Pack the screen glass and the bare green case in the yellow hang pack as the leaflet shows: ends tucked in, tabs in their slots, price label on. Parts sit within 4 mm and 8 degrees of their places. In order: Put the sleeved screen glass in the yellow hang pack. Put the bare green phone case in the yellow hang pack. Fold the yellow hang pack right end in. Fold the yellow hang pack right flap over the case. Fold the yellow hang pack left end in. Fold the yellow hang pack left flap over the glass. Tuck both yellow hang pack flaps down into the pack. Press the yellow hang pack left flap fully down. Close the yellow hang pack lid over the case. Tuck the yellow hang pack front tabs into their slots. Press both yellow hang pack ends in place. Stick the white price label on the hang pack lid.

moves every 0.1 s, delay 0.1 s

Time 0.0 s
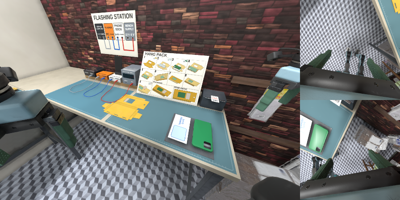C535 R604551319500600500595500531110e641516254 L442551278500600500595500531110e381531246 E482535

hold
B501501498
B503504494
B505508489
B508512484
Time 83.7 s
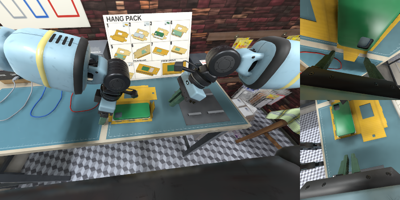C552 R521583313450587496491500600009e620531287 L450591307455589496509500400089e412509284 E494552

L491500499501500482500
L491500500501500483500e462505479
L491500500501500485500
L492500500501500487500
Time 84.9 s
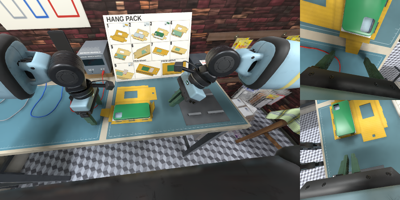C552 R521583313450587496491500600009e620531287 L443592306493600500509500400088e384515268 E494552

R494494500501500494540 L500501500500500494460
R489492499501500491540 L500501500501500490460
R485491498501500489540 L500501500502500488460
R482491498501500487539 L500501500501500487471
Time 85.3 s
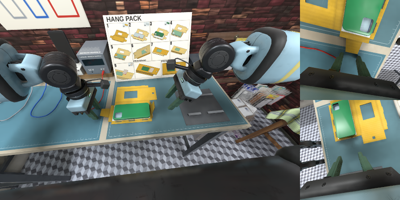C552 R519581313457590496491500600049e615528290 L443592306502600500509500400039e380517265 E494552

R480493498501500487500e462477518 L500501500501500487500
R477496498501500488500 L500500500501500487500e484510483
R475498498501500488500 L500500500501500487500
R474498497501499487500 L501500500502500486500
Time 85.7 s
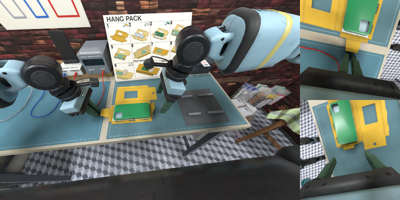C552 R509578312477597498491500600088e599519298 L443593306524597502509500400010e373523258 E494552

R473500496501500487500 L500501500501500486500
R471501496501500490500 L500500500501500487500
R471505496501500493500 L500500500501500487500
R474510498501500494500 L501499500502500487500
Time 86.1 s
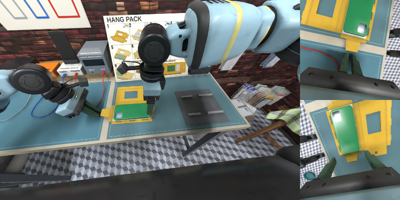C552 R497579310494600499491500600088e578514303 L444593306543590504509500400010e367529251 E494552

R478515499501500495500 L500499500502500487500
R485519499e478506502 L500499500501500488500
R493521500500500499500 L500500500500500489500e495507490
R498518501 L501499500500500492500
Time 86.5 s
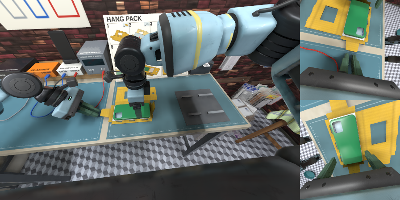C552 R488585310500600500491500600088e564515305 L444592306559581505509500400010e363534245 E494552

R499513501 L501499500501500495500
R500509500 L500501499
L500500500500500499500
hold
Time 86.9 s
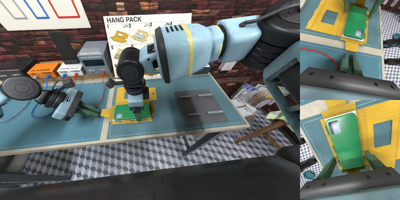C552 R488591310500600500491500600088e563518306 L444593306564577506509500400010e362536243 E494552

L500500500
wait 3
R500499500
hold
hold
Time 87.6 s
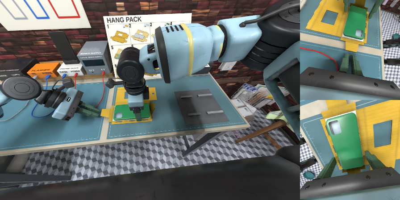C552 R488591310500600500491500600088e563518306 L444593306564577506509500400010e362536243 E494552

hold
R499502500
R499503500
R500505500
R500506501
